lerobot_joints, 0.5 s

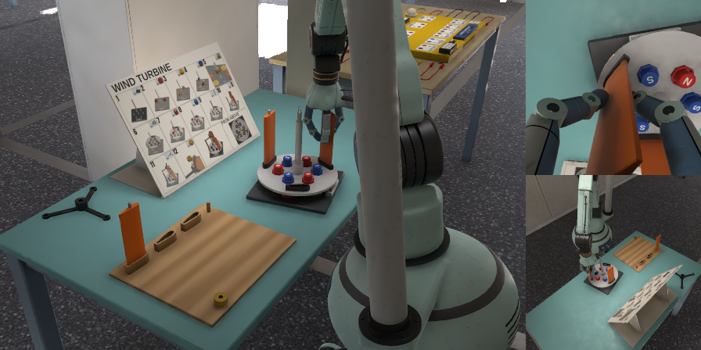R joints 51 16 121 9 36 -118, 234 -321 121, -2 -4 -100, 49 87 -5, 7, tips 0 -13 147, 7 6 145, -11 6 145. Torso joints 230. Base. Camera -242 794 713, 44 -75 -50, -86 -50 0
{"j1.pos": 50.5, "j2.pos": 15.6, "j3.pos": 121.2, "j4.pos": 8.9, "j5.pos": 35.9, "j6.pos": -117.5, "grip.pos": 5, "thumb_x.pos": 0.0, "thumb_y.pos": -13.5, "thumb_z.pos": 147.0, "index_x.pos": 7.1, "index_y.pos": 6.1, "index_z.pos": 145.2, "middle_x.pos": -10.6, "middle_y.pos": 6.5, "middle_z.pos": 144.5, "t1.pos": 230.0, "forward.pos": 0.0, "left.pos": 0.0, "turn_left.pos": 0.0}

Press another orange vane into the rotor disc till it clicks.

{"j1.pos": 50.4, "j2.pos": 16.5, "j3.pos": 121.5, "j4.pos": 9.1, "j5.pos": 34.8, "j6.pos": -117.7, "grip.pos": 0, "thumb_x.pos": 0.0, "thumb_y.pos": 7.6, "thumb_z.pos": 134.4, "index_x.pos": 2.7, "index_y.pos": -8.5, "index_z.pos": 138.8, "middle_x.pos": -5.7, "middle_y.pos": -6.3, "middle_z.pos": 138.7, "t1.pos": 230.0, "forward.pos": -0.1, "left.pos": 0.0, "turn_left.pos": 0.0}
